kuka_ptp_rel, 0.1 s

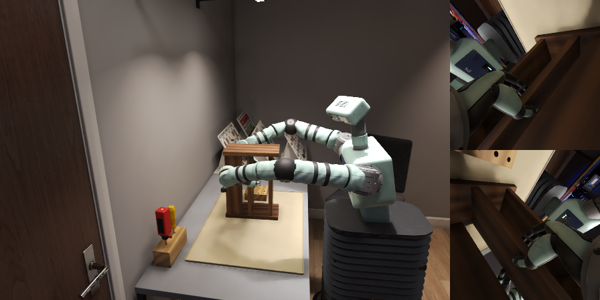R joints 110 49 -116 62 -26 107 -66, 558 -88 199, 10 97 -24, -94 1 -35, 30, tips 13 18 104, 18 61 105, 4 60 106. L joints 110 42 -112 60 -22 100 -58, 557 15 202, 8 -97 -24, 94 0 34, 30, tips 13 -18 104, 18 -60 106, 3 -61 105. Torso joints 189. Base. Camera 362 1444 821, 20 -93 -31, -98 -20 -4

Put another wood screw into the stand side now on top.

R: GRIP(30.7)
L: GRIP(29.8)
